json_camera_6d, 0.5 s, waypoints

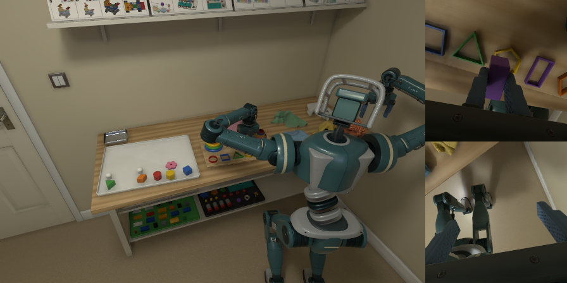R 821 -136 1227, 1 81 59, 100 -1 -1, 110. L 192 7 1357, 0 81 58, 95 -18 24, 23. Base. Camera 909, -1 -81 -59
{"right": {"position": [0.821, -0.136, 1.227], "rotation": [0.007, -0.588, 0.809, 1.000, -0.006, -0.013], "gripper": 0.110}, "left": {"position": [0.192, 0.007, 1.357], "rotation": [-0.299, -0.556, 0.776, 0.954, -0.177, 0.241], "gripper": 0.023}, "base": [0.000, 0.000, 0.000]}

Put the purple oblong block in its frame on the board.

{"right": {"position": [0.821, -0.136, 1.227], "rotation": [0.007, -0.587, 0.809, 1.000, -0.005, -0.013], "gripper": 0.110}, "left": {"position": [0.270, 0.001, 1.373], "rotation": [-0.207, -0.572, 0.794, 0.978, -0.137, 0.156], "gripper": 0.018}, "base": [0.000, 0.000, 0.000]}
